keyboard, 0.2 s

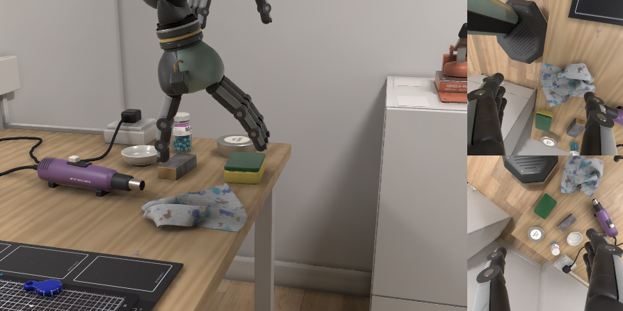R -4 76 1061, 0 100 0, -86 0 -50, 126, tips 0 -75 145, 23 74 147, 0 74 147, -23 74 147. L -34 234 785, 24 97 7, -96 22 16, 126, tips 0 76 145, 23 -74 147, 0 -74 147, -23 -74 147. Camera 366, 0 31 95, 100 1 0

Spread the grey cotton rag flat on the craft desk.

L> d8 r4 w12 k2 q4 j2
